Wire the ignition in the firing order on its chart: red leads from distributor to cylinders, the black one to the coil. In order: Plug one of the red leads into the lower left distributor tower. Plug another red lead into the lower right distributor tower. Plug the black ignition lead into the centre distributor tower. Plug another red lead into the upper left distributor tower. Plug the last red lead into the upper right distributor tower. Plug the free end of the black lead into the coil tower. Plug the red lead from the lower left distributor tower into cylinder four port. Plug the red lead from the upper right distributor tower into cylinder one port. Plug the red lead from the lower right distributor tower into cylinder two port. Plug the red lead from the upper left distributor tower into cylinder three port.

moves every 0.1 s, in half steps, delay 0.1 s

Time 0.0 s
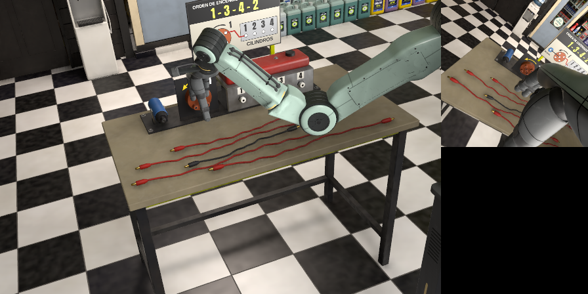C533 R469675573500600500472500596115t519487648i527625649m505626650r484626645e550670541

hold
Rm500498500
Ri497500500m500477498r500488501
Ri495500500m501448482r500451492
Ri493500499m502436455r502430465
Rm502453450r503440438
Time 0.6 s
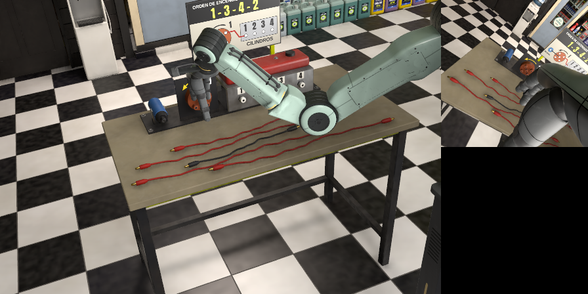C533 R469675573500600500472500596092t519487648i522623649m506573630r483576636e550670541

Rm502480464r504472445
hold
Rm500498492r500500491
Rm500500494
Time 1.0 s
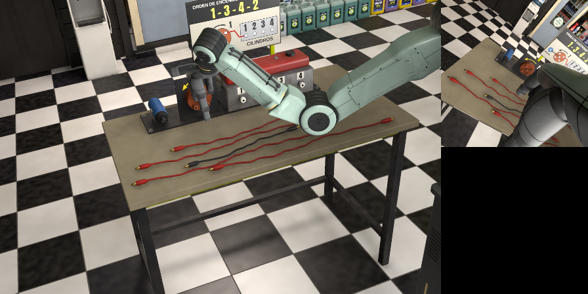C533 R469675573500600500472500596080t520487647i520621650m508553594r487548581e550670541

Rm500500496 B501500501
B503500505
B506500510
B508500515
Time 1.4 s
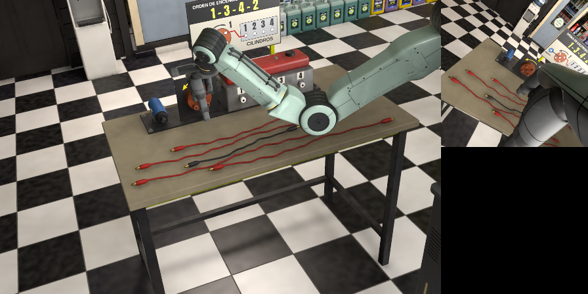C533 R469675572500600500471500596080t520487647i520621650m508553590r487548580e549670541

B511500520
R499500498 B514500525
B517500529
B520501533
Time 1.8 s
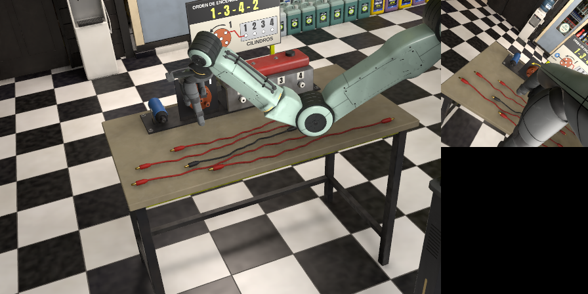C533 R463675565500600500464500593080t520487647i520621650m508553590r487548580e546670540

B522501538
B524501541
R500500500 B527501544
B529501549
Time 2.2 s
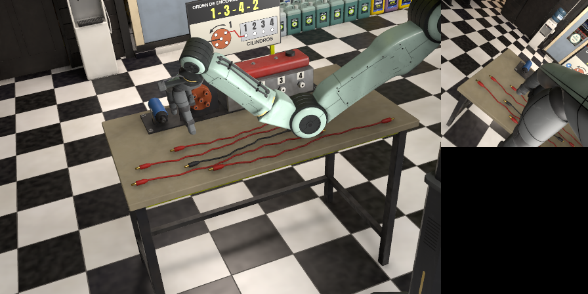C533 R454675552500600500452500588080t520487647i520621650m508553590r487548580e540670538

B531502553
B532502556
B534502557
B536502559
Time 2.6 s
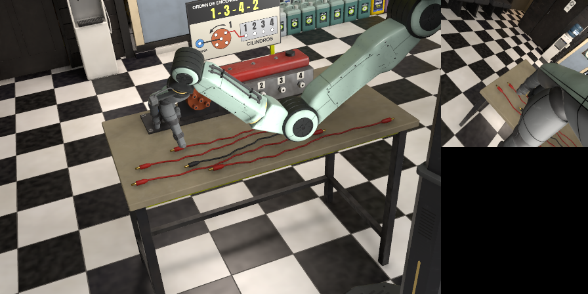C533 R446675533500600500438500578080t520487647i520621650m508553590r487548580e533670534

R500500500 B537502562
B538502564
B539503566
R500500497 B540503568
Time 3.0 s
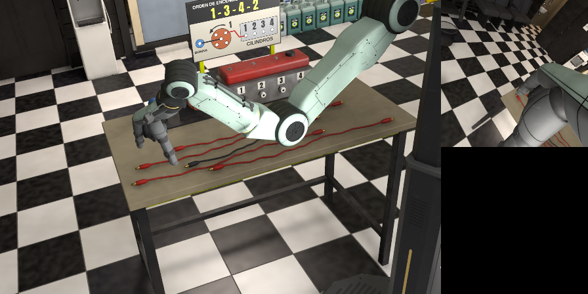C533 R440675510500600500423500564080t520487647i520621650m508553590r487548580e525670528

B540503567
B540503568
B541503568
B541503567
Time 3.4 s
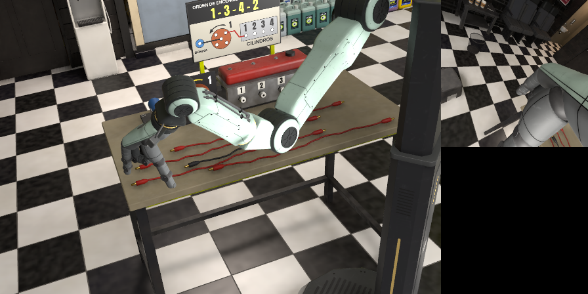C533 R439675484500600500411500546080t520487647i520621650m508553590r487548580e518670520

B540503567
B539503567
B539503566
B538503564
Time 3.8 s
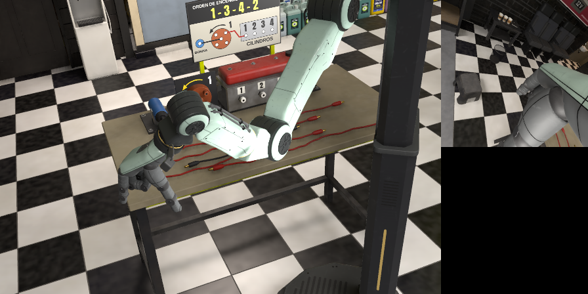C533 R444675459500600500404500527080t520487647i520621650m508553590r487548580e514670511

B537503562
B536503559
B535502557
B533502554
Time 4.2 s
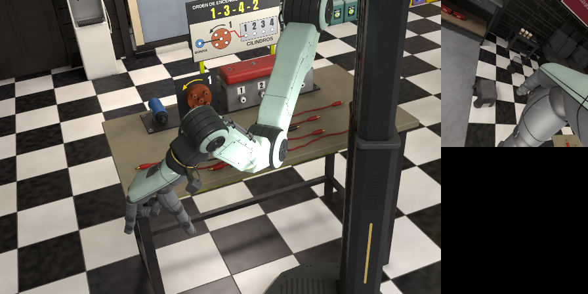C533 R452675438500600500400500508080t520487647i520621650m508553590r487548580e511670502

B531502553
R500500500 B529502549
B527502545
B524502541
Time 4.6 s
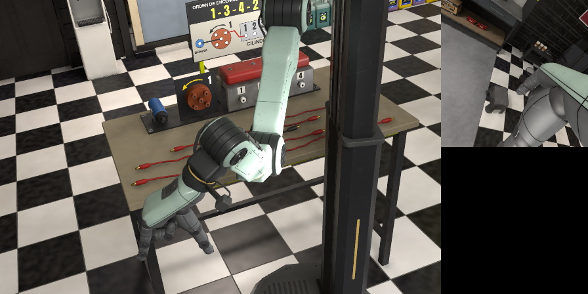C533 R462675422500600500400500492080t520487647i520621650m508553590r487548580e510670495

B522501536
R500498503 B520501532
B518501529
B515501525
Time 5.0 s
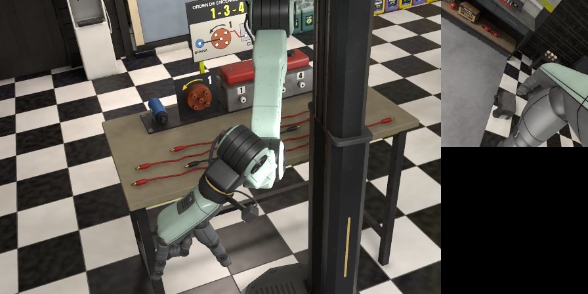C533 R470675412500600500402500481080t520487647i520621650m508553590r487548580e510670490

B512501520
B509501516
R500500503 B506501512
B504501508
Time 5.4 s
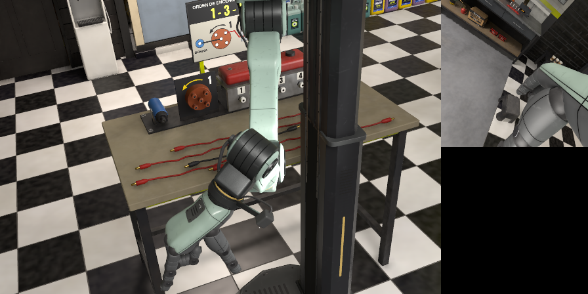C533 R474675408500600500403500477080t520487647i520621650m508553590r487548580e510670487

hold
hold
hold
B500500500
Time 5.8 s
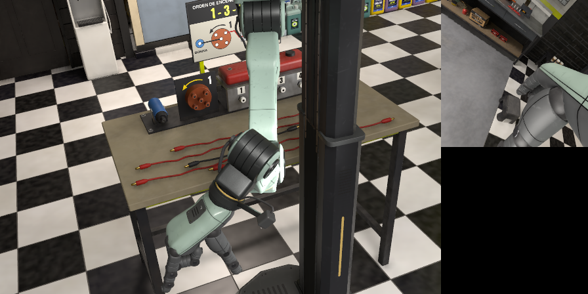C533 R474675408500600500403500476080t520487647i520621650m508553590r487548580e510670487

R500494500e500494500
R498480501e500480500
R498462501e500464500
R501452502e500454497
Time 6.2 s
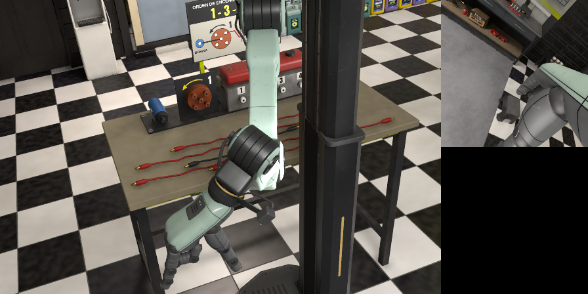C533 R473670408500600500403500476080t520487647i520621650m508553590r487548580e509666487

R501448502e500452497
R500450500e500454497
R500458500e500458500
R500468500e501464504
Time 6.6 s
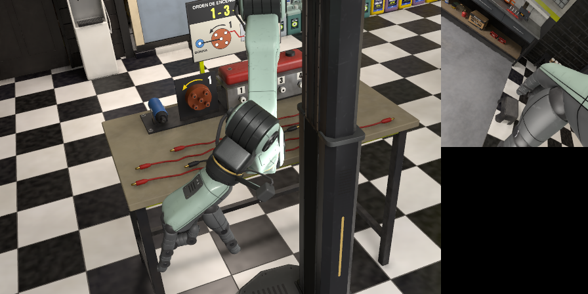C533 R474659408500600500403500476080t520487647i520621650m508553590r487548580e509656487

R500482500e501476504
hold
hold
hold
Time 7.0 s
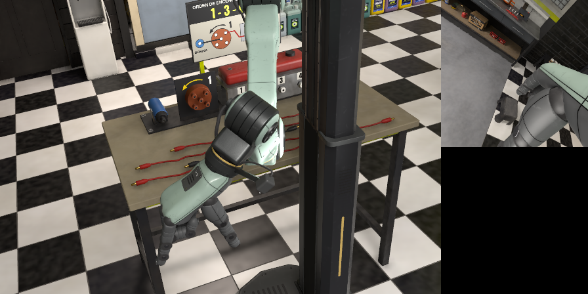C533 R474657408500600500403500476080t520487647i520621650m508553590r487548580e510653487

hold
R497500503i500501500
R484504513496502501500t500503501i500497500
R469510525491504502500t500507501i500494500
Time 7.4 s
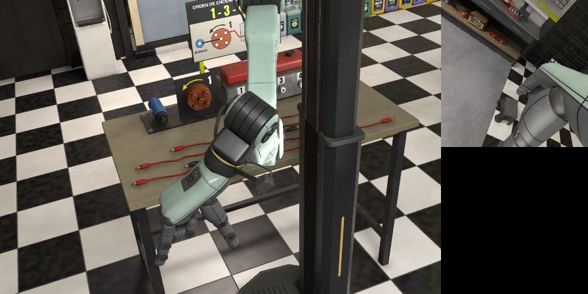C533 R472658409500600499403499477080t520487648i520620650m508553590r487548580e509654488

R449520539487504500500t500510501i500491500
R431528548486506501500t500511500i500490500
R417532554491508502500t500510500i500490500
R415534554498510501500t500510500i500489498
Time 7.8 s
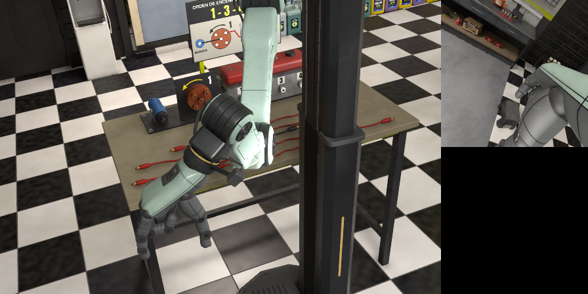C533 R458663419499599490402497481060t520501649i520607650m508553590r487548580e502664498

R416534552504510499500t500510500i500489492
R419530553510508497500t500510496i501490487
R416528555512508496500t501511488i502491483
R414530556512508496500t501510484i502492488
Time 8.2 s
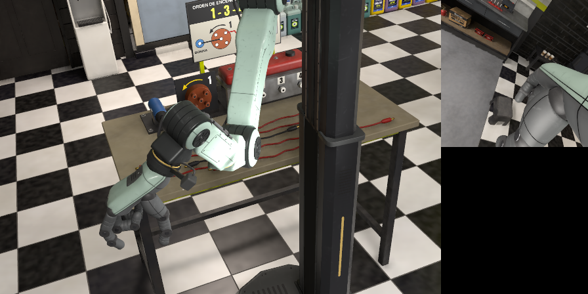C533 R442669429500600495401499487041t520512647i521594639m508553590r487548580e495667503

R415530561509510498500t501508484i501491494
R417528562506510498500t501508491i501491499
R418530561502508499500t501509496i500496500
R419532563500508500500t500506500
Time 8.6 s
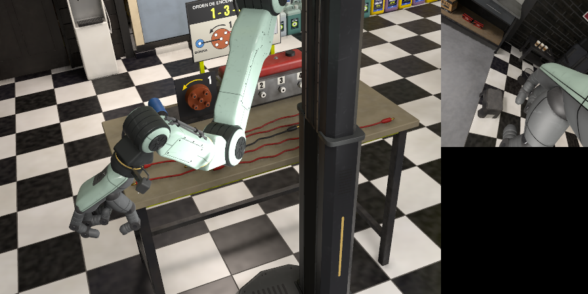C533 R420677444503600500400503495022t522526629i523582631m508553590r487548580e484669511

R423534567500510500500t500502499i501496498m500500499r500500498
R426536570500510500500t500495499i500498500m500499500r500500499
R431538574500510500500t500498499m500500501
R436536577500510500500t501503500m500500501r500500501
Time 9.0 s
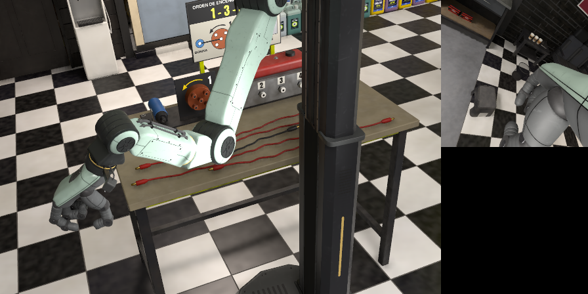C533 R404685460504600500400504502022t522525628i523580630m508552590r487548579e478673520

R440534582498512501500
R443530585498512501500t500505500
R450530587498510501500t500504499i501496499m500500499r500500499
R456532589498510501500t501508497i502491496m500500496r500500497
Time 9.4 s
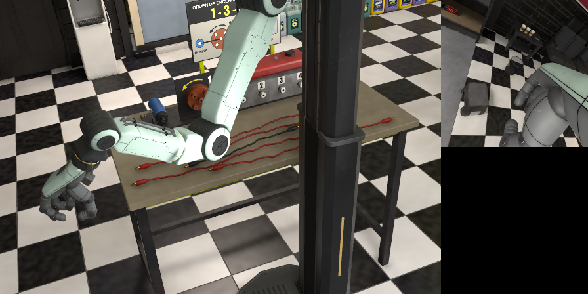C533 R391693478504600498401504510016t522531628i523580630m508552590r487548580e475677531

R462534590499512498500t500499500i500500499m500500499r499500500
R465532593499512498500t500499501i499504501m500500501r500500501
R464530596498510501500
R464530599498510501500
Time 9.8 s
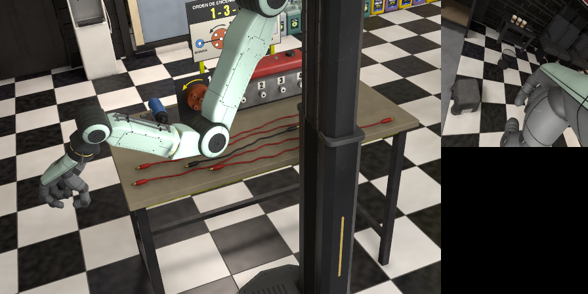C533 R384699496505600497402505517014t522532628i523579630m508552589r486548579e474681539

R467528599498512501500
R472530599497512500500
R475530603498512501500
R478530603498512501500
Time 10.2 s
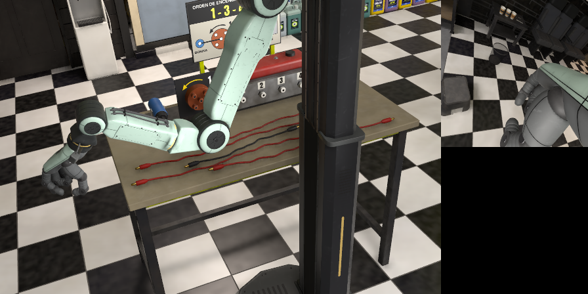C533 R376707522504600494404506527015t523532629i523581630m508552589r487548580e475685552

R482528602498512501500
R488530603498514501500
R495532602498514501500
R501532602498514501500
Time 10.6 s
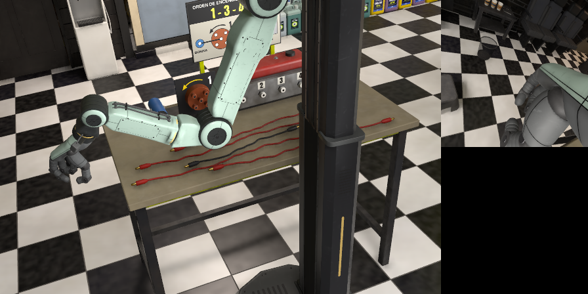C533 R373714544503600491407506536015t523532629i523581630m508552589r487548580e478688561

R506530603497514503500
R512530604497514503500
R516528603500514503500
R520526602500516503500
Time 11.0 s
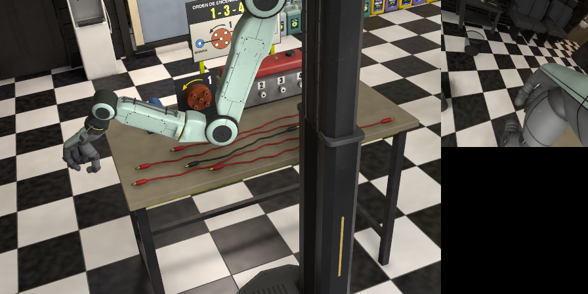C533 R374719565501599489411506545015t523532629i523581630m508552589r487548580e483690567

R525528601497516503500
R526528600497514503500
R531528599497516503500
R534526596498516504500
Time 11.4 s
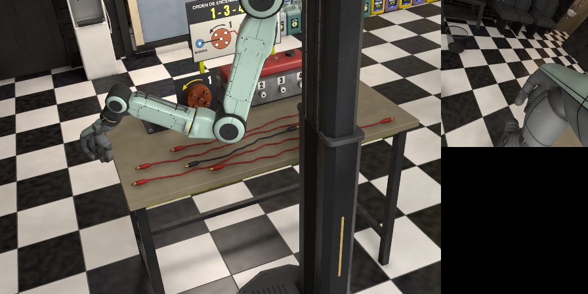C533 R380726590497599486417506556015t523532629i523581630m508552589r487548580e492693574

R541526593500516503500
R549526592500518503500
R552524589498518504500
R555524587498518504500
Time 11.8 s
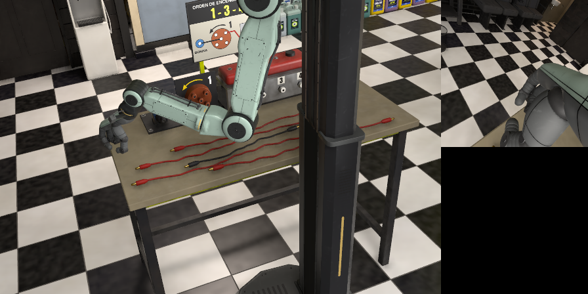C533 R390732611493598484425505566015t523532629i523581630m508552589r487548580e500694576

R559522586499520506500
R565522584499520506500
R573522580501520504500
R574520576501520504500
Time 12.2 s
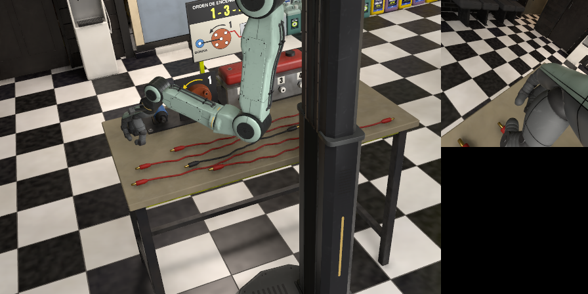C533 R404737629486598484435503576015t523532629i523581630m508552589r487548580e509696576

R578520571499520506500
R580518567499520506500
R582518567501522504500
R582520567501522504500
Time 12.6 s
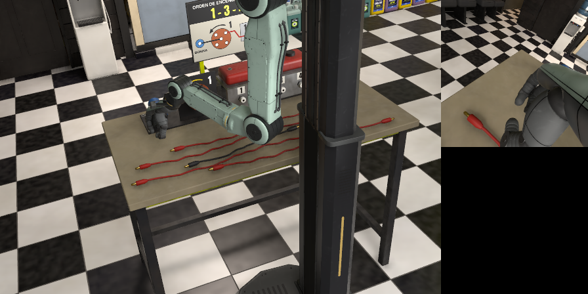C533 R422741645479597486448501585015t523532629i523581630m508552589r487548580e516696572

R581522566499520506500
R577524566501520504500
R560542552500516503500
R536558532501510502500
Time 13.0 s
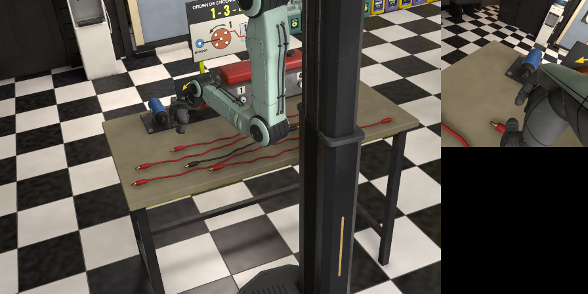C533 R438747659473595488460501592015t523532629i523581630m508552589r487548580e519696569

R517556515502506499500
R505542503
R500522500
hold
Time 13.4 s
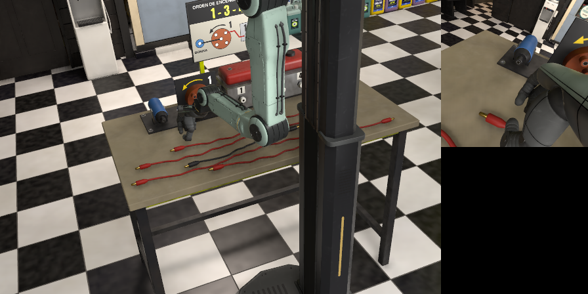C533 R440757661473596489463500593015t523532629i523581630m508552589r487548580e519696569

hold
hold
R487512493
R476524486
R475536485500502500500
